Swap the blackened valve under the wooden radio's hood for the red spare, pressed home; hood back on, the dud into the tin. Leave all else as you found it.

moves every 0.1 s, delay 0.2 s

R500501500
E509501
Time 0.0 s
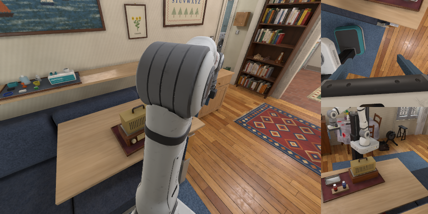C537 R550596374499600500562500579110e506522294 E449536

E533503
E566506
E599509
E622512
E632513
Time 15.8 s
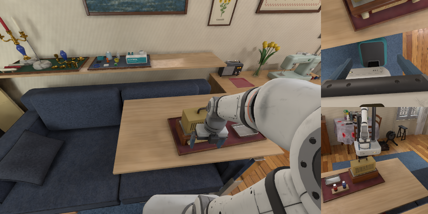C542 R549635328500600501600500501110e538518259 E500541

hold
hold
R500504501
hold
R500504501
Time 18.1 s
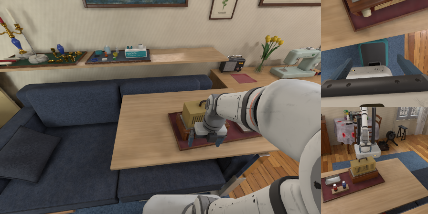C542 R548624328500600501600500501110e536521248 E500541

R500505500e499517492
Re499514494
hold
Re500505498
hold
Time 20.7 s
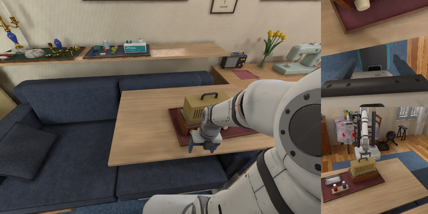C542 R547639328500600501600500501082e538518261 E500541

hold
hold
hold
hold
hold
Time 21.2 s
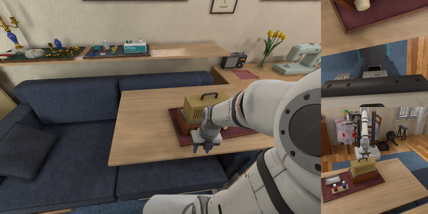C542 R547639328500600501600500501042e538518261 E500541

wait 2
R504496501500500500540
R511488502500500500540
R521476504500500500540
R530468506500500500512
R538468508
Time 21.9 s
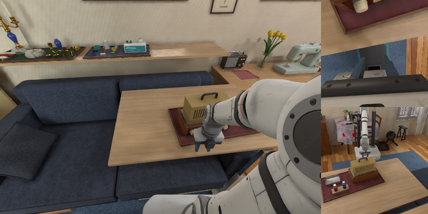C542 R549636329500600501600500501048e538519259 E500541

R544473509
R550480510
R553486510
R555492511
R555497511
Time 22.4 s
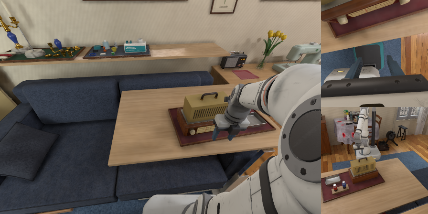C542 R570619333499600501600501501060e536519258 E500541

R556501511
R556504511
R557505511
R556505511
R550504510
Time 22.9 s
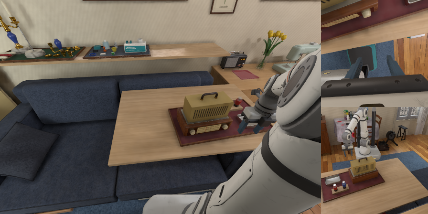C542 R599615339499600501600501501060e547519273 E500541

R542505508
R530505506
R519504504
R509503502
R503504501
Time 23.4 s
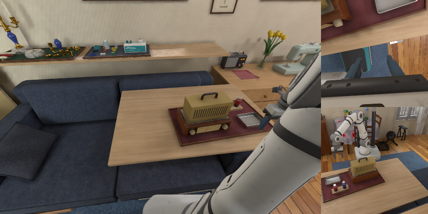C542 R623616344499600501600501501060e561524284 E500541

hold
hold
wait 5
R499504499500500500496
hold
R500503500
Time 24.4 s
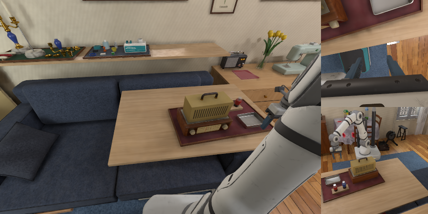C542 R626615344500600501600500501060e563524285 E500541

hold
hold
hold
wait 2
R500496500
R500486499
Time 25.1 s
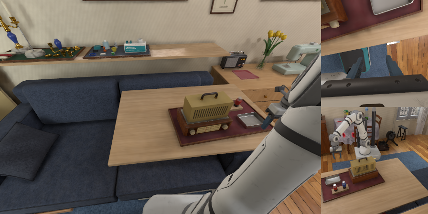C542 R626615344500600501600500501056e563524285 E500541

R499470499
R497459499500500500494
R482461497
R465471493
R453485491500500500504
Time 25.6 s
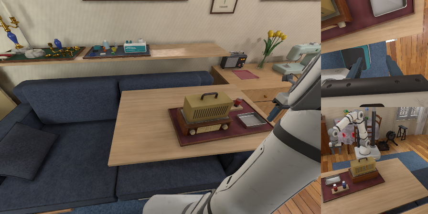C542 R624600344500600501600500501056e559523282 E500541

R447496489
R445503489
R445504489
R446504489
R446505489
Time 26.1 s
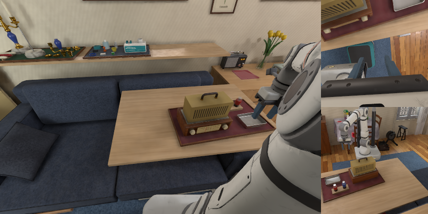C542 R595593338500600501600500501050e540518264 E500541

R445507489
R445509490
R445512490
R446514490
R452515491
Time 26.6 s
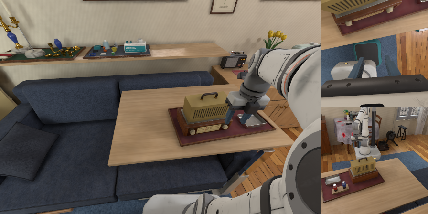C542 R566595332501600501600499501050e532520247 E500541

R461514492
R473512495
R483509497
R492507499
hold
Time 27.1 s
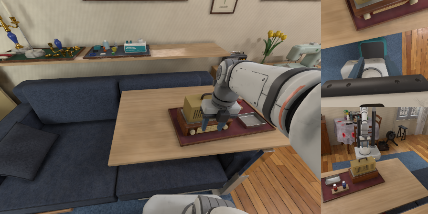C542 R548599328500600501600500501050e535521238 E500541

hold
hold
R492504498500500500540
R482504496500500500540
R468503492500500500540
R457503488500500500540
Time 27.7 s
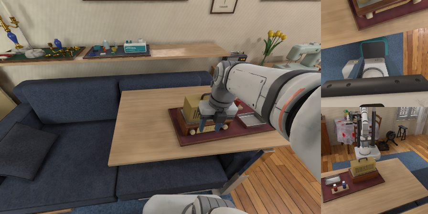C542 R545600327500600501600500501051e536522236 E500541

R450504486500500500540
R447504486499500501536
R446504487
R446504486
R447504485
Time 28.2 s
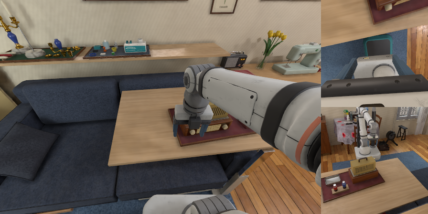C542 R523599322501600501600499501092e546523233 E500541

R447504486
R446507486
R447512486
R451522487
R455532489
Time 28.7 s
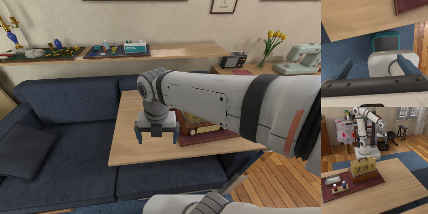C542 R492600313501600501600499501110e552520248 E500541

R464543491
R472550493
R481555495
R487558496
R493558498
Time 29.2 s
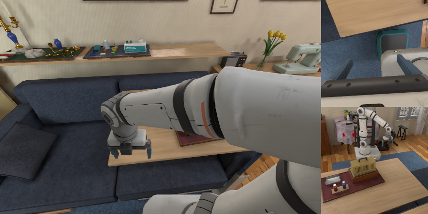C542 R472619308500600500600500501110e539518262 E500541

R496556499
R499549500
R500540500
R501529501
R500522501
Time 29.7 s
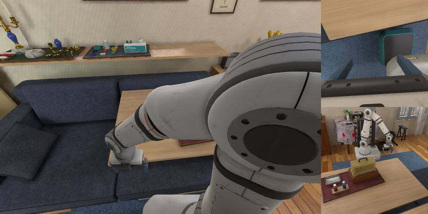C542 R470646307500600500600500501110e522520273 E500541

R500517500
R500515500
R500510500
hold
hold
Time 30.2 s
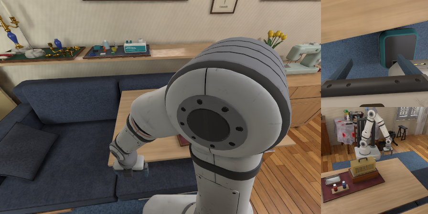C542 R470654307500600500600500501110e517522277 E500541

R501504500500500500460
R500504500500500500460
R500504500500500500460
R500504500500500500460
R500504500500500500460
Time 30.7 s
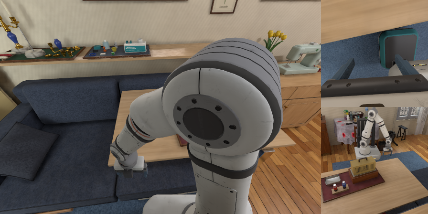C542 R470654307500600500600500501091e516522277 E500541

R500504500500500500460
R500503500500499500467
hold
hold
hold
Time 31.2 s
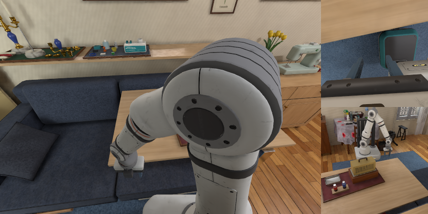C542 R470654307500600500600500501051e516522277 E500541

hold
hold
R504497501500501500540
R510488502500501500540
R521475504501500500540
R530467506500500500513
